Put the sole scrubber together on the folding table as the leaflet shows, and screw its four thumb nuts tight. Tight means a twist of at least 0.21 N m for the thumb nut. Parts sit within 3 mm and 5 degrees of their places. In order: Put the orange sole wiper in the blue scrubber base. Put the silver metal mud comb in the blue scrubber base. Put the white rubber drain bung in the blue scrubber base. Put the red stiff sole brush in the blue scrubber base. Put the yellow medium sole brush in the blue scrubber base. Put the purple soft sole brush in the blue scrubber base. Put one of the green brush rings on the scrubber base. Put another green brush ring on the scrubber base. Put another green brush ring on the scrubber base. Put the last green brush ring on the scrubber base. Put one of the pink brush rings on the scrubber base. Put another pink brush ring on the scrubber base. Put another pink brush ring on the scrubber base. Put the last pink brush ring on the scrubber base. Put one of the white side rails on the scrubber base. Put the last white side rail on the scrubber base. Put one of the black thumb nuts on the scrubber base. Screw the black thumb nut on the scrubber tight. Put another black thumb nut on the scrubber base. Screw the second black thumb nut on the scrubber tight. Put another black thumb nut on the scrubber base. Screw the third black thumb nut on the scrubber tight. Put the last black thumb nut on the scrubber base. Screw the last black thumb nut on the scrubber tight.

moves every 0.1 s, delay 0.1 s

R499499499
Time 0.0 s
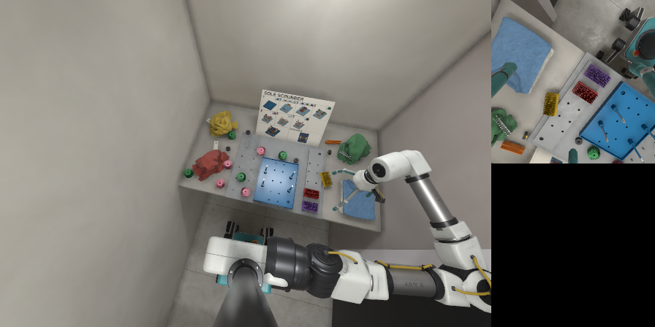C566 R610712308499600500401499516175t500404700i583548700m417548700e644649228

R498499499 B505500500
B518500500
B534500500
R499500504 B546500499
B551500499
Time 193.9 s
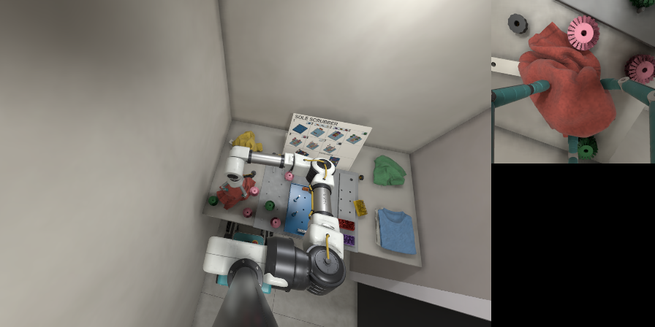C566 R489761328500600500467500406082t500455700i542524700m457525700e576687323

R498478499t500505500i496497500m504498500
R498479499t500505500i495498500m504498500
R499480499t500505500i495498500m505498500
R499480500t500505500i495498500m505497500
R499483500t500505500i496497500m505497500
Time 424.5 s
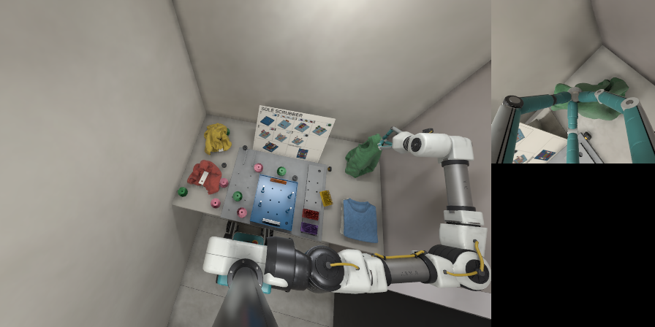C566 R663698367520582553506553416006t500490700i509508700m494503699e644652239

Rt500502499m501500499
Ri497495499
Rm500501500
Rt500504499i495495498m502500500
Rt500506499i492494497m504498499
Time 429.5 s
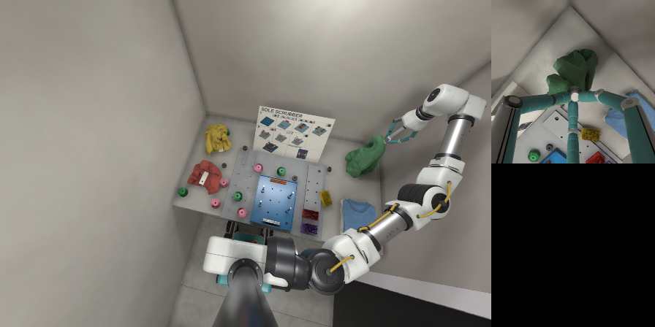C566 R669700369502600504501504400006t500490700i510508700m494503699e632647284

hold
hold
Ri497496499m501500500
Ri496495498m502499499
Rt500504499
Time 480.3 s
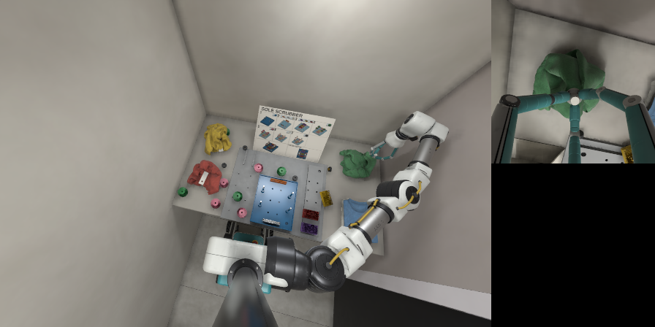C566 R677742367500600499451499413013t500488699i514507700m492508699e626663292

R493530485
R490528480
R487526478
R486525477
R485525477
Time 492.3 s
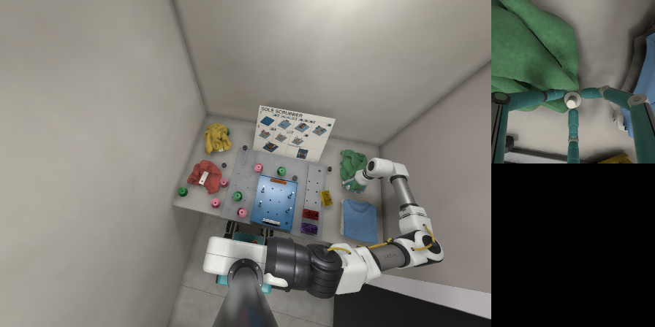C566 R651776334498600497451496413030t500477698i518510699m482510699e640676252

R502498504493501504500
R502499505492500504500t500502501
R502499504493500504500
R501499504493500503500
R500499503494500503500
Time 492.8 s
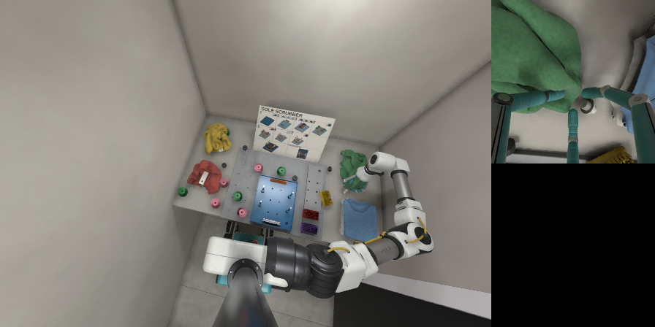C566 R652776335493599487452485414029t500479699i518511699m482510699e637680260

R500499503495500502500
R500499502
R499499501498500501500
hold
hold
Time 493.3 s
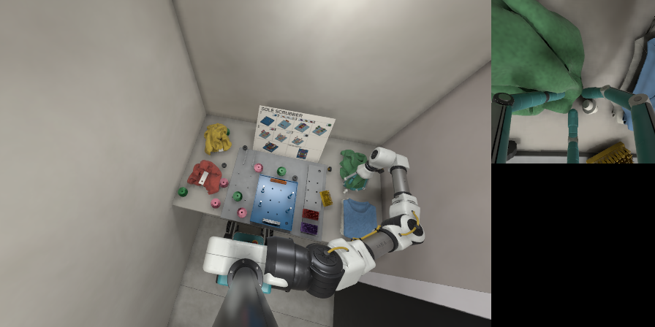C566 R652776336490598482452479415029t500480699i518511699m482510699e635681265

R499498499
hold
hold
R499493499501500499500t500494500i505503500m495503500
R498488499502501498500t500488500i510506500m490506500
R498481498505502497500t500484500i514508500m486508500
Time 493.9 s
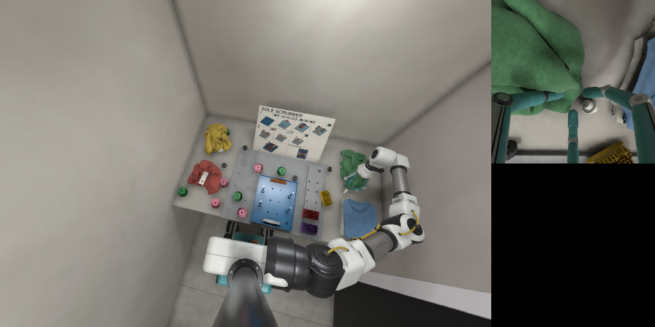C566 R652776336490598482452479415034t500476699i521512699m480512699e635681265

R497476497507502496500t500488500i511506500m489507500
R496473495510503494500t500493500
R495473494512503492500
R494479491515504490500
R492487489516504489500
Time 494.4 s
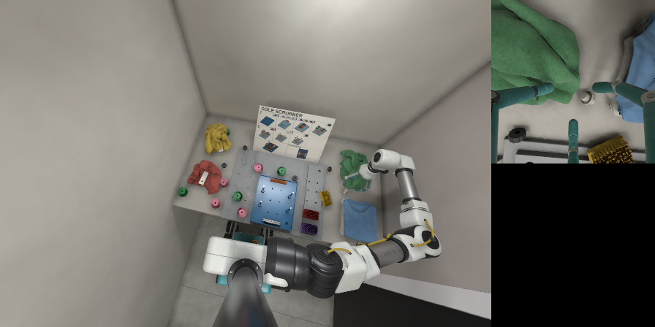C566 R652766335499600496447496415064t500461699i533519699m467520699e641673251

R491493487516504489500
R490496487517504489500
R491498487517504488500
R491498487517504488500
R491500487517504489500
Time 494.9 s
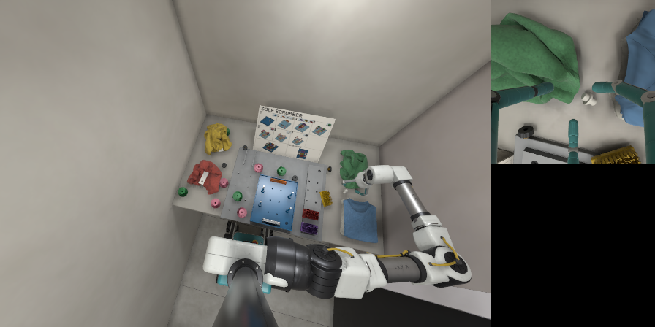C566 R650765332517597519444525421064t500461699i533519699m467520699e644662236

R491501488516504489500
R491504490515503490500
R492506493514503491500
R495507495512502492500
R497507497510502493500
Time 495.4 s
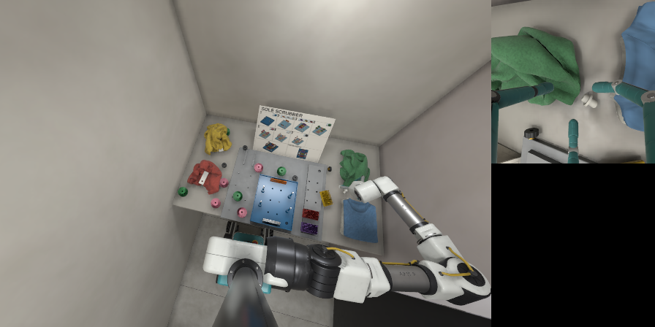C566 R649766330531588537446548431064t500461699i533519699m467520699e644656229

R498505498508501495500
R498504499506501496500
R498501499
R498500499
hold
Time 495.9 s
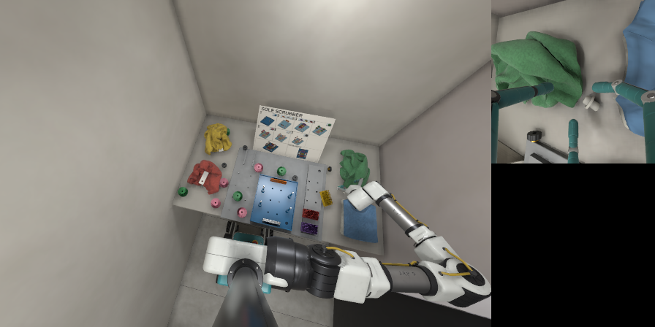C566 R649768330536583543448556436064t500461699i533519699m467520699e644656229

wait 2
R498498499501500500500t500506502
Rt500514497
R499499499t500514497
Rt500514497
Rt500514496
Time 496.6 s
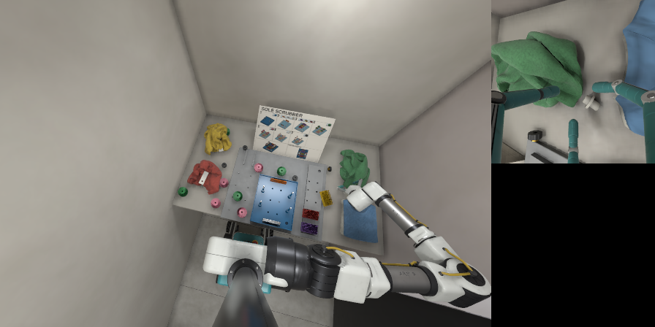C566 R649768330536582544448557436056t500474697i533519699m467520699e644656229

Rt500513496
Rt500513495
Rt500513495
Rt500513495
Rt500512494
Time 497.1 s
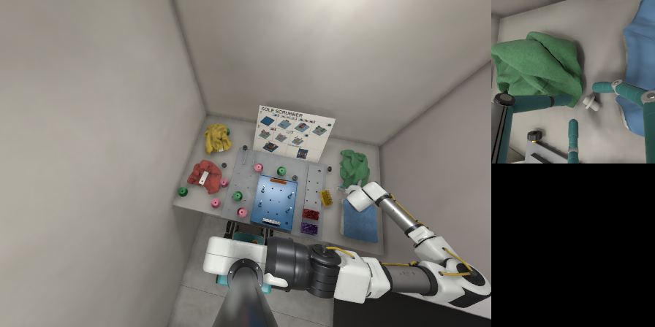C566 R649768330536582544448557437042t500495691i533519699m467520699e644656229

Rt500512494
Rt500512493
Rt500512493
Rt500511492
Rt500511492i494496500m506496500
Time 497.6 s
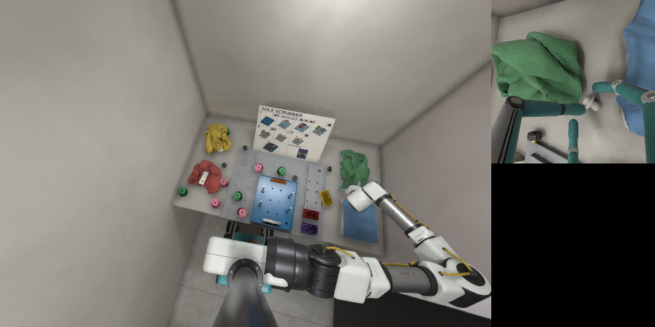C566 R649768330536582544448557437049t500517680i533519699m467520699e644656229

Rt500511492
Rt500509494
Rt500508495i498499500
Rt500507495
Rt500507496
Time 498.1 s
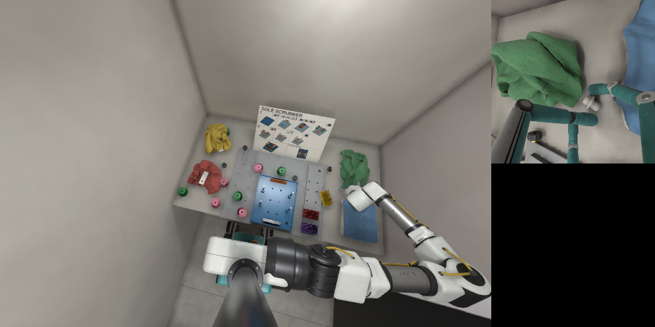C566 R649768330536582544448557437050t500531670i528515700m473516699e644656229

Rt500507496
Rt500507496
Rt500507495
Rt500507495
Rt500507495
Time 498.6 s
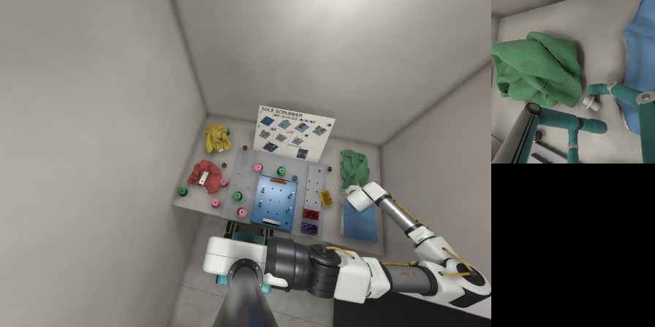C566 R649768330536582544448557437058t500543662i527515700m473516699e644656229

Rt500506495
Rt500506495
hold
Rt500503498
R498501499
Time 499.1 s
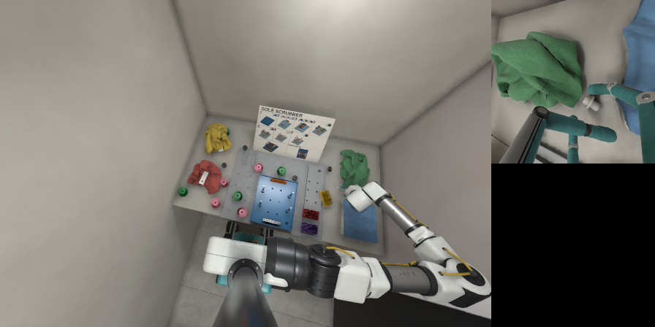C566 R649768330536582544448557437064t500553654i527515700m473516699e644656229

R498505499
R498509498
R499512498
R499514498
R498515499
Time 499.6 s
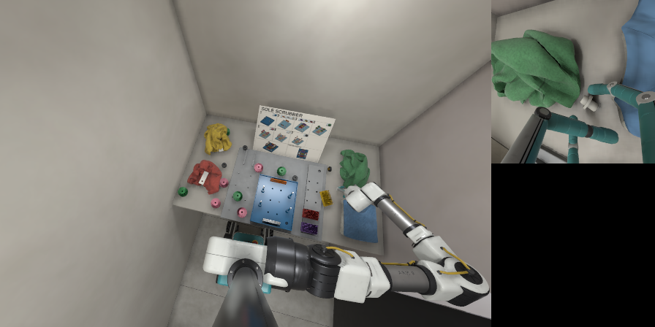C566 R649770330536582544448557437065t500554654i527515700m473516699e644658230

R498513499
R498513498i500507501
R499512498500500500500i501512501
R499512499i504513502
Ri506514502
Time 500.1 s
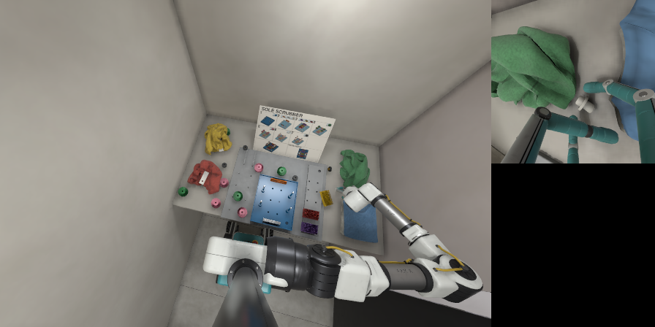C566 R650774330537582542448557436063t500554654i527508699m473516699e645661232

Ri507515502
Ri507515501
Ri506515501
R500506498i503508501
hold
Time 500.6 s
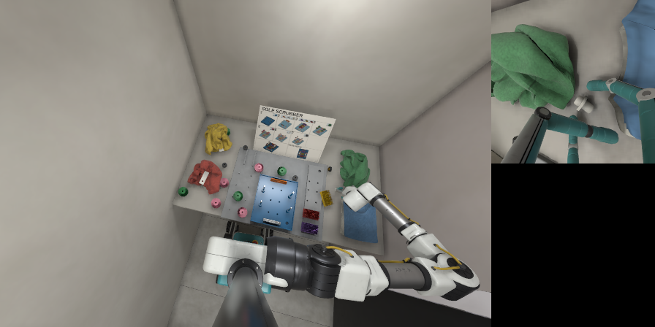C566 R650775331538583542449556435067t500554654i532511699m473516699e645662232

Ri501507501
R500503498
R500499499
R500495499i501505500
R500491499
R499490499i501503500
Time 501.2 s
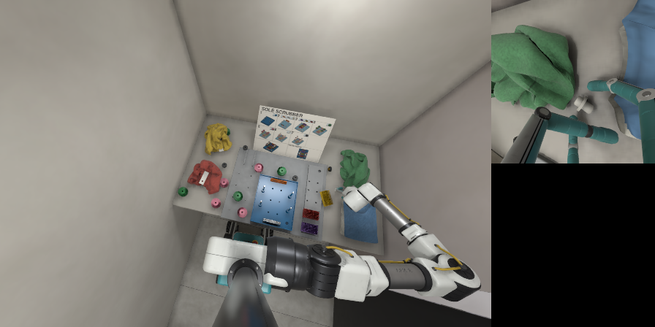C566 R649775330537583542448556436067t500554654i532514699m473516699e644661231

hold
hold
hold
hold
R499498499i500501500
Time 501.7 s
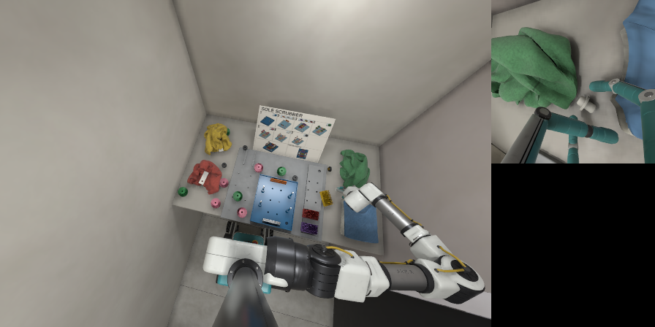C566 R649773330537582543448557436068t500554654i533515699m473516699e644659231

Ri501502500
R498494498
R497489498i501503500
R497481498
R496475499
R496473499
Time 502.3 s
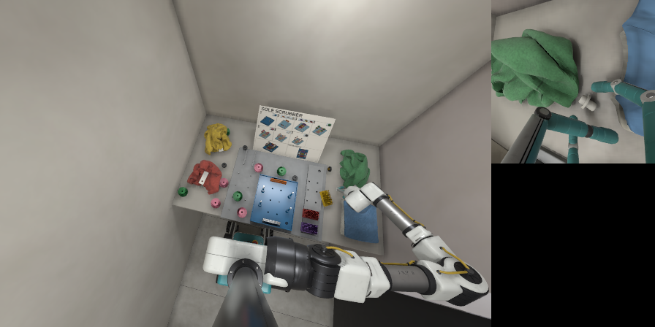C566 R648770330537582543448557436069t500554654i533518699m473516699e644658230

R496475499499497499500
R498483499492482490500
R498491499484465481500
R499496499478451474500
R499498499476445470500
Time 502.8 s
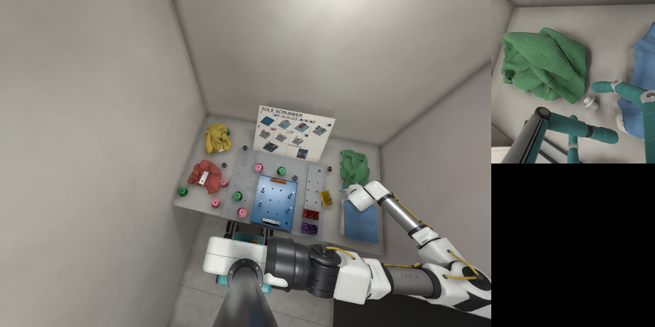C566 R648762330537582543471554421069t500554654i533518699m473516699e644653228

R500498499475443469500
R499499499475443469500
R499499499474443469500
R499499499474442469500
R498499499474442469500
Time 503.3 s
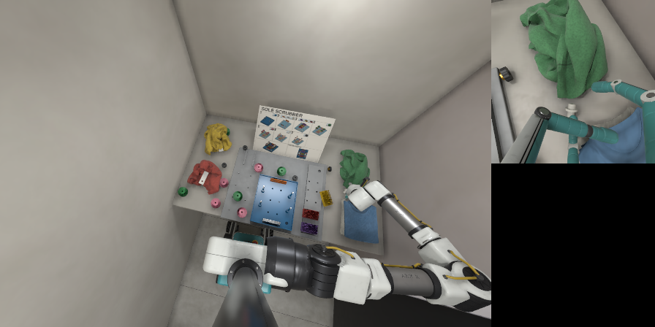C566 R648762331538582543562512423069t500554654i533518699m473516699e644653227

R499498500474442469500
R499498500475442469500
R499499500475442469500
R499499499474442469500
R498499499474442469500
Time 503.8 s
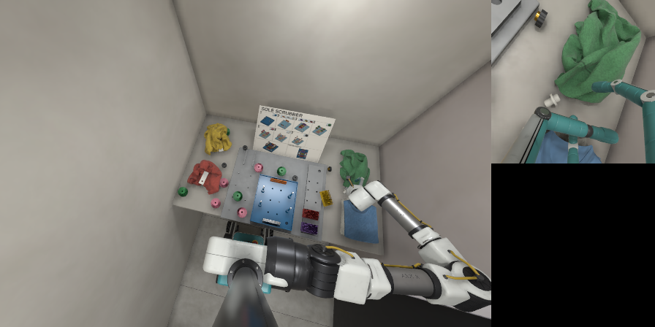C566 R647762332537582544592460496069t500554654i533518699m473516699e644653227

R498498499474442469500
R498499499476445470500
R498502498483460478500
R497507497
R496513496
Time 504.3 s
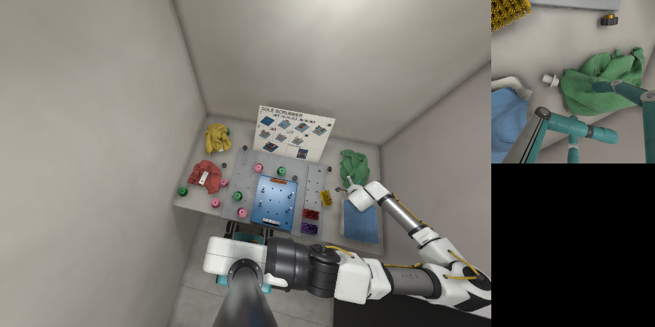C566 R646763331537581545555442560069t500554654i533518699m473516699e644653227

R495518494
R495521494
R495521494499500500500
R495519494
R496516495
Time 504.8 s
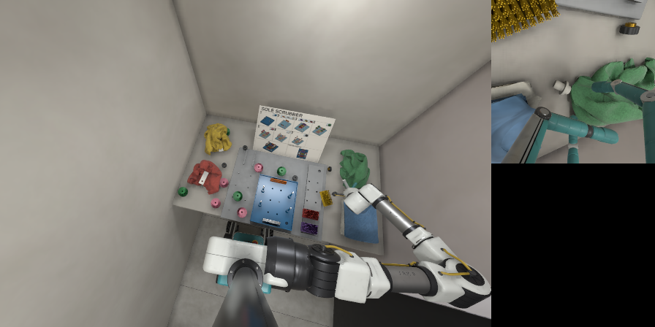C566 R644772329537582544552442563069t500554654i533518699m473516699e644657229

R497512495
R497509496
R498505497
hold
R499500499
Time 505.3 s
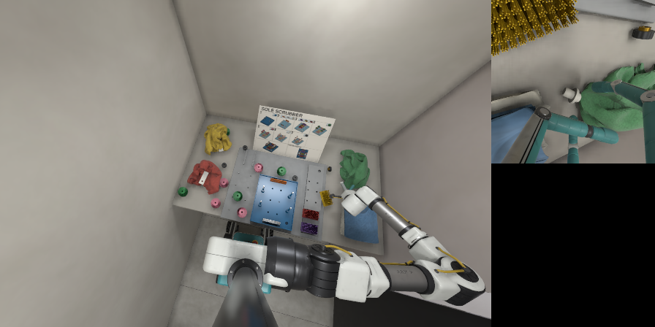C566 R643776328537582544552442563069t500554654i533518699m473516699e644659230

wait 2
Ri494501501m502499500
Ri493498500
Ri493497500
Ri496496499
Ri498498500
